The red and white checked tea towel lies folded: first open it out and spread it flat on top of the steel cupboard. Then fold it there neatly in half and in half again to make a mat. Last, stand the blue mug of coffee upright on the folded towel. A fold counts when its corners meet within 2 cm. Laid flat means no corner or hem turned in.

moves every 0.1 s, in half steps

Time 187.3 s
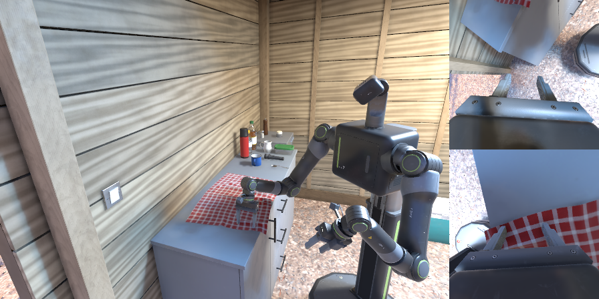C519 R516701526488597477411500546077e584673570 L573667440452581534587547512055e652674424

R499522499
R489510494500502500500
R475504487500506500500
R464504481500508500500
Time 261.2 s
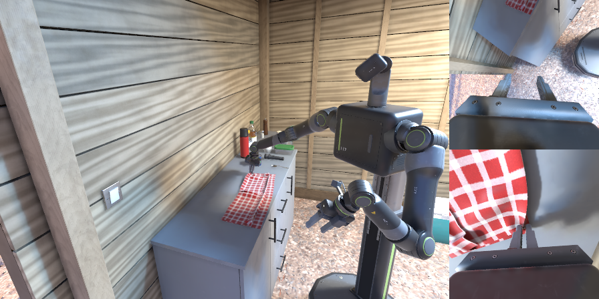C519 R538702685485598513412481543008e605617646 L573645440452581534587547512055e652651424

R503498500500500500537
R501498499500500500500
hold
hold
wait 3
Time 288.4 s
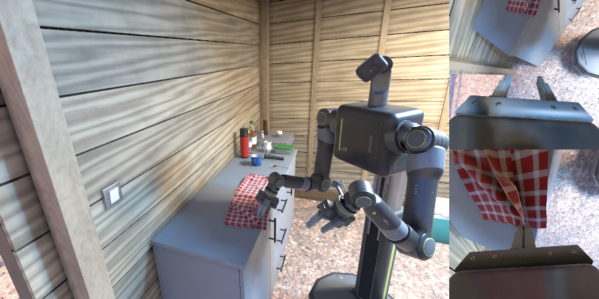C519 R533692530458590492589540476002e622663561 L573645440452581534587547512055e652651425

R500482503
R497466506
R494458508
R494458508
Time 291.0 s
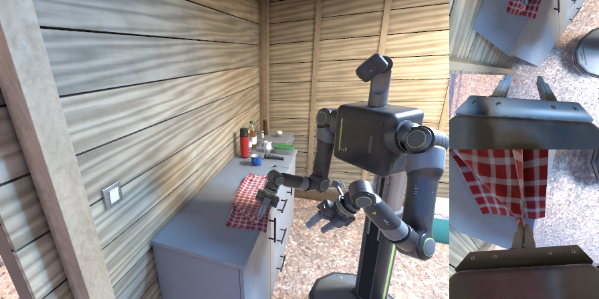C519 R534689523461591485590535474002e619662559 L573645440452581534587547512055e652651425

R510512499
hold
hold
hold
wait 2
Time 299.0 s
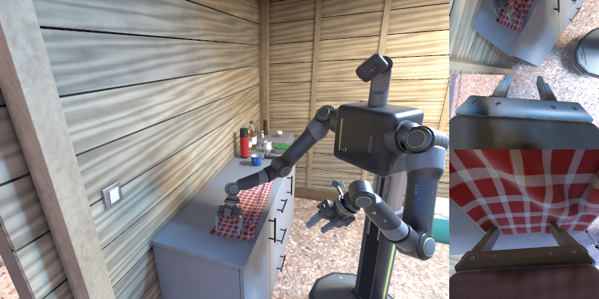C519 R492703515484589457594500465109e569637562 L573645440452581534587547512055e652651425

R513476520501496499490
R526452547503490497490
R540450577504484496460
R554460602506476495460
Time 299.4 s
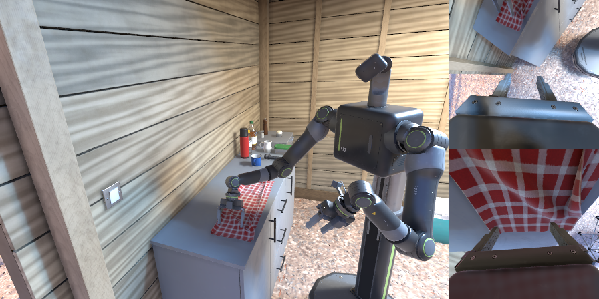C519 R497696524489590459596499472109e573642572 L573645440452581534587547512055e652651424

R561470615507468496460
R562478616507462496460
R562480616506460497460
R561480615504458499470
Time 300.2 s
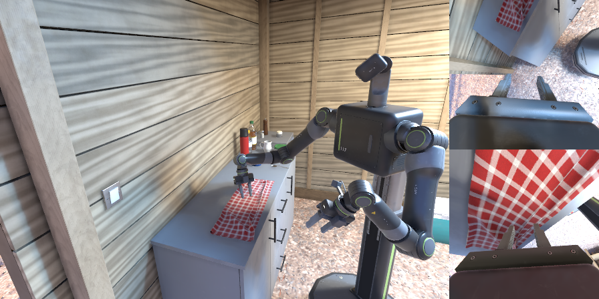C519 R523687575514593466594498533040e587639614 L573645440452581534587547512055e652651424

R562480616497452497500
R562480614496454496500
R561480612494454497500
R562480614493456495500
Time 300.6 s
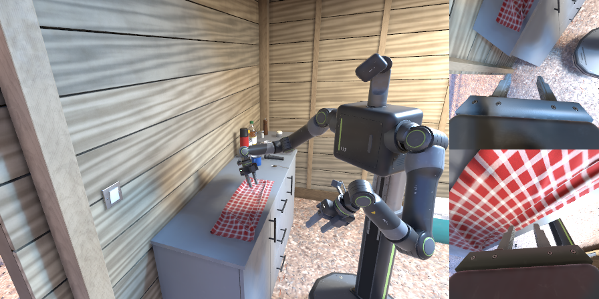C519 R537683601527592471576498564040e594629632 L573645440452581534587547512055e652651424

R562478614492458494500
R562480614492460494500
R561480612493464493500
R558480606493468493500
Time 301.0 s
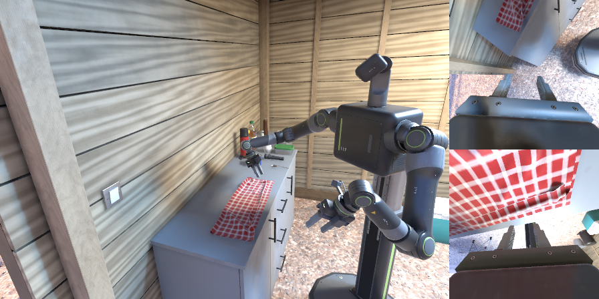C519 R550678627540588475554500584040e600616644 L573644440452581534587547512055e652651424

R552482593495476491500
R544486579496482493500
R534488561497488494500
R527490545499492496500
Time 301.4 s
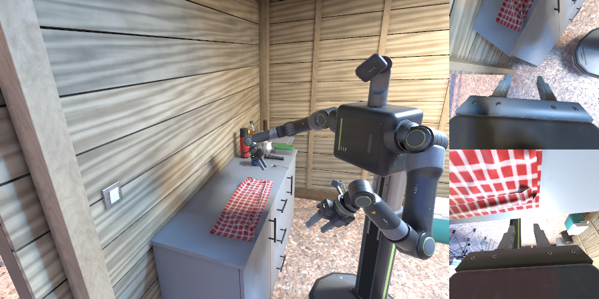C519 R559676645548585478541501591040e603609649 L573645440452581534587547512055e652651424

R517494525
R508496506
hold
hold
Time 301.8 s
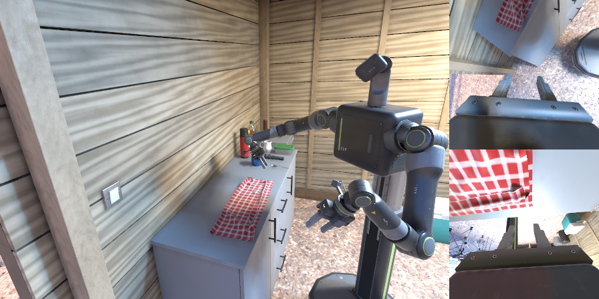C519 R561675648549585479539501592040e604608650 L573645440452581534587547512055e652651424

hold
hold
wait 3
R503502497 L503504497
R503514497e497522497 L503516497e497518503
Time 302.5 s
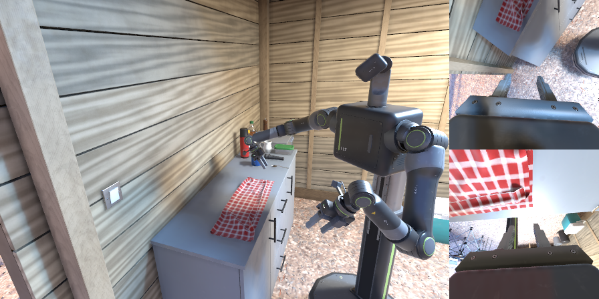C519 R561676648549585479539500592040e604608650 L573645440452581534587547512055e652651424

R504532499e497538497 L503532500e496536504
R503544500e496548496 L503544500e497544506
R501546499e495550494 L501548499e501544507
R503540497e496546496 L503542497e500542506
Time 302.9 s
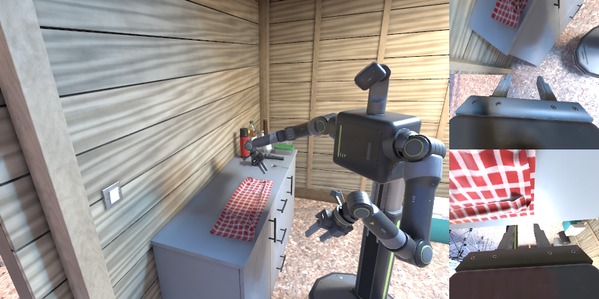C519 R561686648549585479539500592040e604617649 L573656440452581534587547512055e652660425

R504532499e497540500 L504534499e496538501
R503520500e498530504 L504522499e490532495
hold
hold
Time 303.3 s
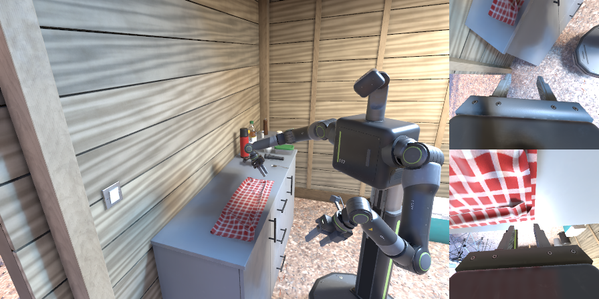C519 R561690648549585479539500592040e604623650 L573660440452581534587547512055e652666424

R504498499
hold
hold
R501498499500500500506 L480514526516502494460
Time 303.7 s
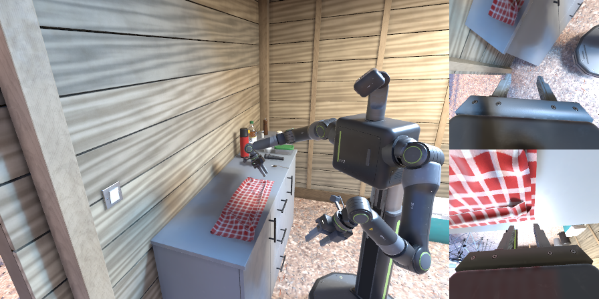C519 R561690648549585479539500592040e604623650 L573659440452581534587547512055e652666424

L456528553532506487460
L441536569539508484460
L435540577541506482500
L434542582535502482500
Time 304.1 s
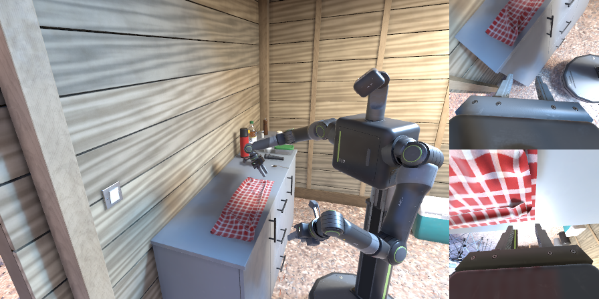C519 R560690648549585479539500592046e604623650 L558669457465572560594530519041e640667436

L434542582529500484460
L434542582520498487466
L434542582513494488500
L434542582509492489500
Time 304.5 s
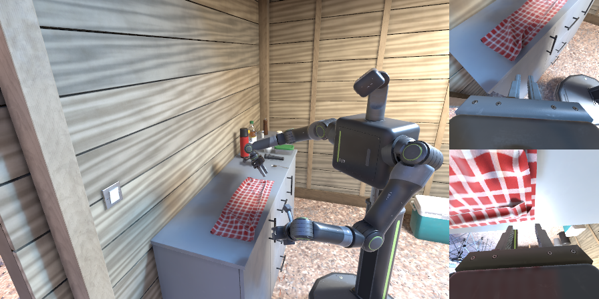C519 R561690648549585479539500592046e604623650 L543678476471565570596516525014e628665451

L432542580506490492500
L434542579502490496500
L435544577499490496500
L441542569497492497500
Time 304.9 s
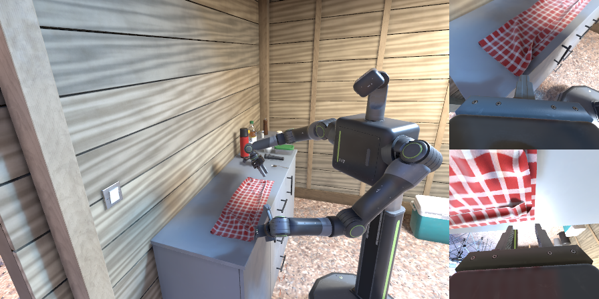C519 R561690648549585479539500592046e604623650 L527689494470566570595510531000e618658463

R503500497 L452540560497494500500
R493518495 L465538545496494501500
R483538493 L476534533
R486542494 L485532519
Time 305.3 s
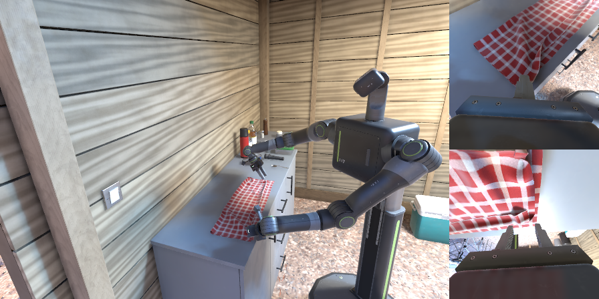C519 R558696648549584478539501592046e602628647 L520697504469567568594511533000e611651468

R493536495503500500500 L494530508
R500528497 L501524501
R503520497 L504518499
R504510499
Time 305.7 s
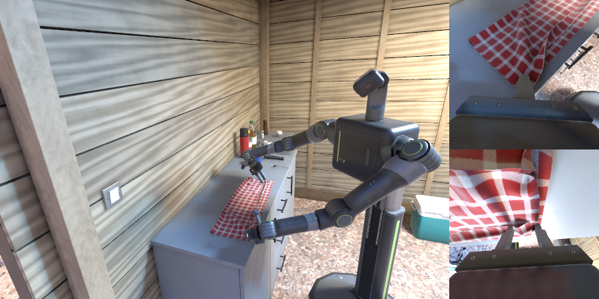C519 R557702647549585479539500592046e599633643 L519702505468567567594511533000e608649468

R504502499
hold
hold
R501498499500500500460 L504502499
R501500499500500500460 L504504499
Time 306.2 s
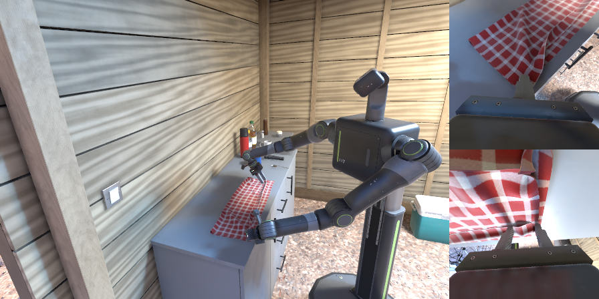C519 R557702647549585479539500592046e599634642 L519702505468567567594511533000e608649468

R503500497500500500460
R503498497501500501490
R501498499501500501490
R503496500500500500490
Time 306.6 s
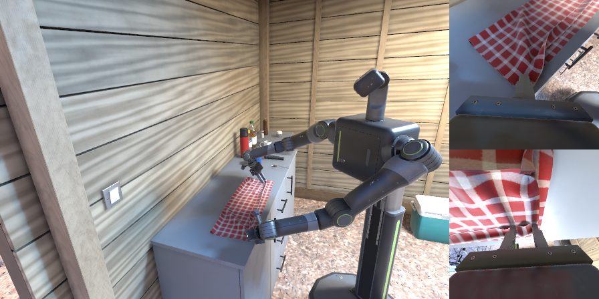C519 R557703647549585480539499592034e599634642 L519702505468566568594511533000e608649468

R501498499500500500490
R501498499500500500490
hold
R503498497499500501490
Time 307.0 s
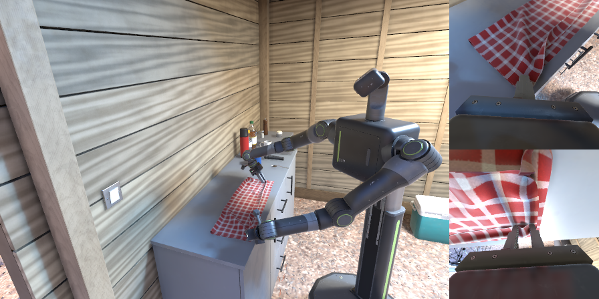C519 R557703647549585480539499592024e599634642 L519702505468566568594511533000e608649468

R503498497499500501490
R503496500500500500490
hold
R501498499500500500493
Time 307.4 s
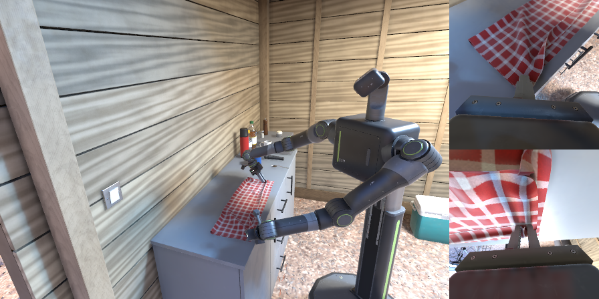C519 R557702647549585479539500592014e599634642 L519702505468566568594511533000e608649468

R503498497500500500493
R503498497500500500493
hold
hold
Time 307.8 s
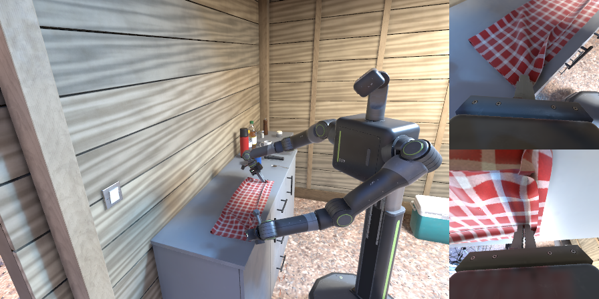C519 R557702647549585479539500592004e599634642 L519702505468566568594511533000e608649468

R501498499501500501495
hold
hold
hold
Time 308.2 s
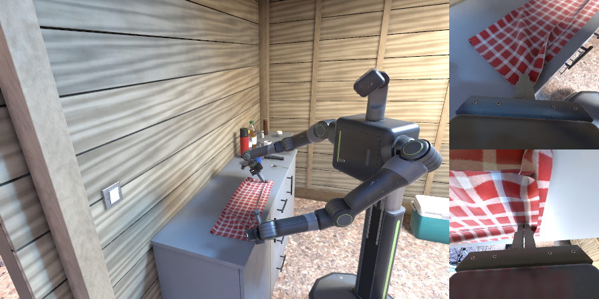C519 R557702647548585479539500592002e599634642 L519702505468566568594511533000e608649468

hold
hold
R504484499503500500500
R504472499507498505500
R504470499519496512500
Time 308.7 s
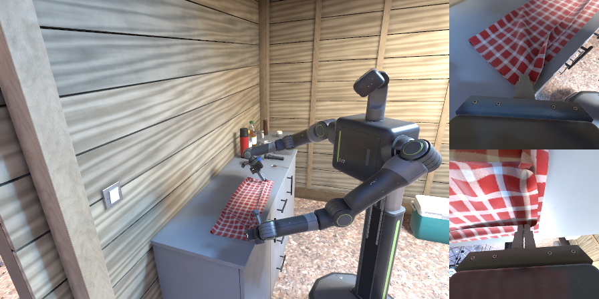C519 R557699647546587484538496592002e601631645 L519702505468566568594511533000e608649468

R506474497530496521500
R509476498533494524500
R510478496533494524500
R509478495534494526500
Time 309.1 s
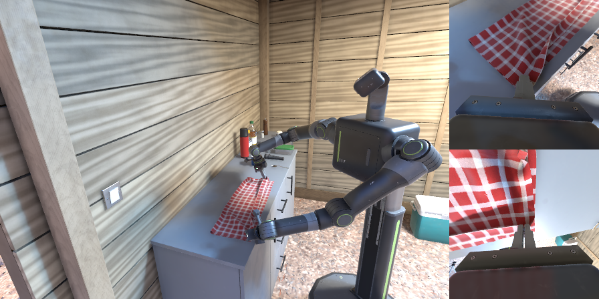C519 R559694647529595510537479591002e610620653 L519702505468566568594511533000e608649468

R509478495533494527500
R510480496530494530500
R512480495528494531500
R512480495527494533500
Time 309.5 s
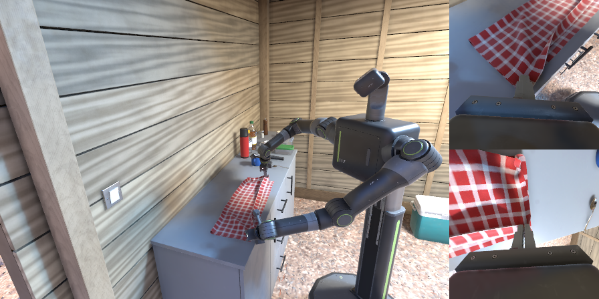C519 R561690646506594533539467586002e616608658 L519702505468566568594511533000e608649468

R512482495525492534500
R512482495522492537500
R513482496519494536500
R513484496518492538500
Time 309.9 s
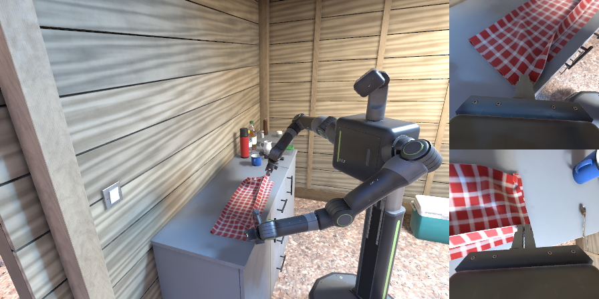C519 R563686645478585547543465583002e621602660 L519702505468566568594511533000e608648468

R512484495516492539500
R512482495513492542500
R512482495511490542500
R513482496511490542500
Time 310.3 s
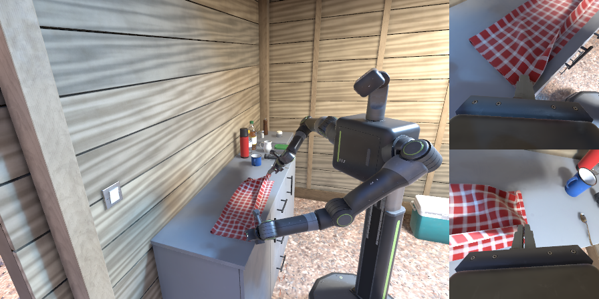C519 R565683644451570552548472583002e635607660 L519702505468566568594511533000e608648468

R513482496509490543500
R513482494506488543500
R513484494505488538500
R509490498504494526500
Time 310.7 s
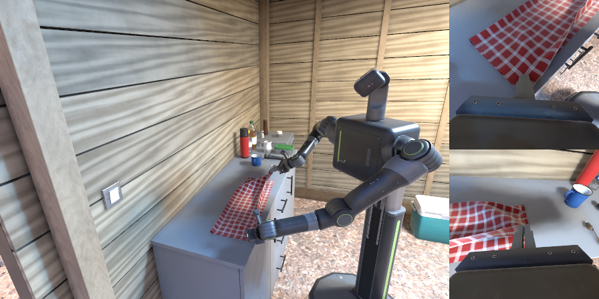C519 R568680643429550550548482586002e654615656 L519702505468566568594511533000e608648468

R503494497502498509500
hold
hold
hold
R503498500
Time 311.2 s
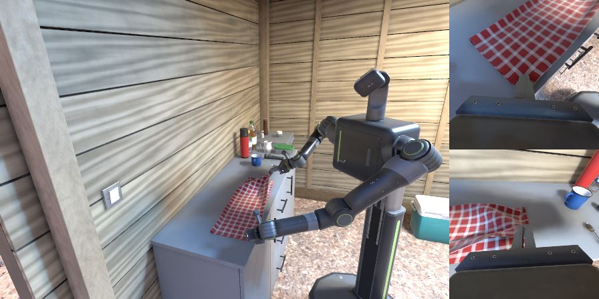C519 R568680643428548550548482586002e657617655 L519702505468566568594511533000e608648468

hold
hold
hold
hold
R507514499500498508500
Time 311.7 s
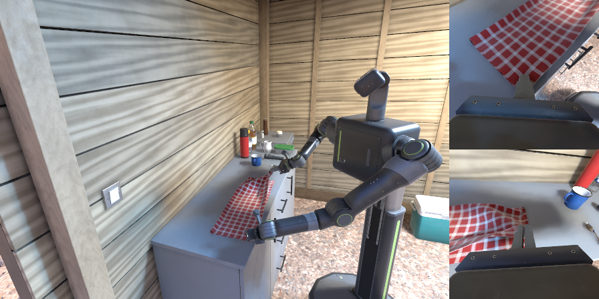C519 R568680643427548550548483586002e657617655 L519702505468566568594511533000e608648468

R510530499499496517500
R514536501500494521500
R513536499500490524500
R508538500500490527500
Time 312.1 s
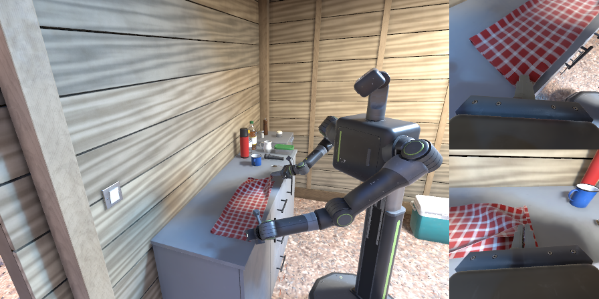C519 R570688643418534545545491589002e670628645 L519702505468566568594511533000e608648468

R507540502499490528500
R504538502497492524500
R500534503499492520500
R498528504502494514500
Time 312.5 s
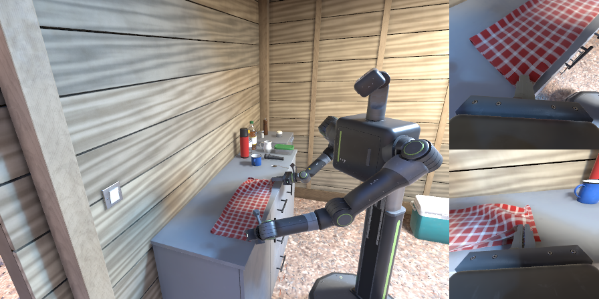C519 R570697644410520540540499591002e674639636 L519702505468566568594511533000e608648468

R500522503501496510500
R501510501
hold
R501498499
hold
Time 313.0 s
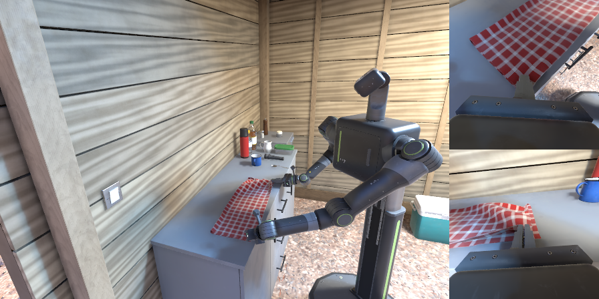C519 R570699644409517539539500592002e674642634 L519702505468566568594511533000e608648468

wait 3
R501498499500500500540
R501498499500500500540
R501498499500500500540
R501500499500500500540
R503500500500500500540
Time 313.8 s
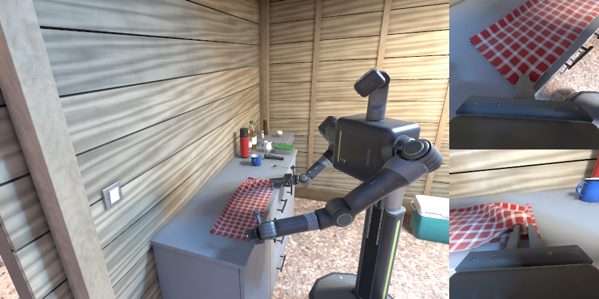C519 R570699644410517539539500592024e674642634 L519702505468566568594511533000e608648468

R503498500500500500528
hold
hold
hold
